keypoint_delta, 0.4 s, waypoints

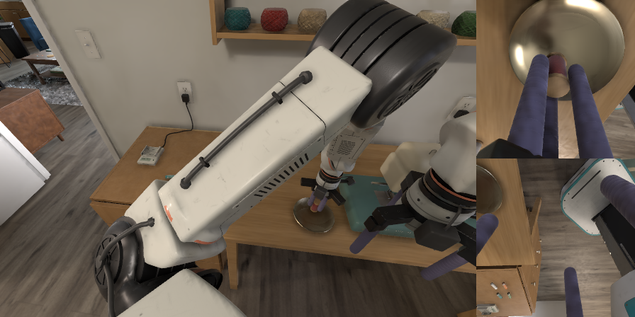R 284 383 169, 0 100 0, 61 0 -79, 116. L 285 632 425, 0 100 1, 36 1 -93, 26. Camera 691, 0 69 73, 100 0 0

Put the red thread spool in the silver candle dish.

R501500500499501501499501501 L499526492489500521508501474
